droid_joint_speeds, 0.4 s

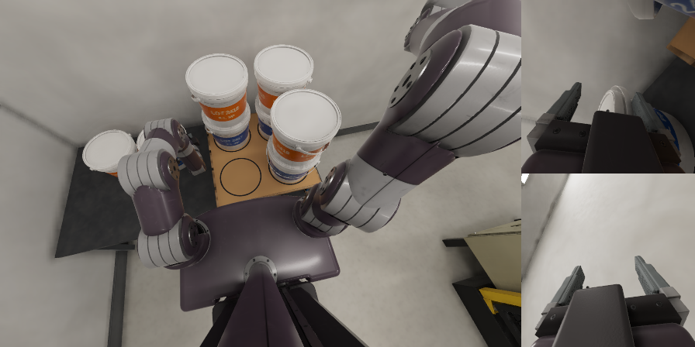R joints 41 -6 12 105 0 -59 86, 426 -501 850, 61 -51 61, 42 -45 -79, 94. L joints 2 58 44 78 13 -88 -80, 595 254 209, 97 25 -4, 1 -18 -98, 94. Torso joints 549. Base. Camera 0 -12 901, 39 -8 -92, -19 -98 0

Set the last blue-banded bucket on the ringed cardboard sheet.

[0.00, 0.00, 0.00, 0.00, 0.00, 0.00, 0.00, 0.00, 0.13, -0.40, 0.04, 0.32, -0.13, 0.22, 0.67, 0.00, 0.000, 0.000, 0.000, 0.000]
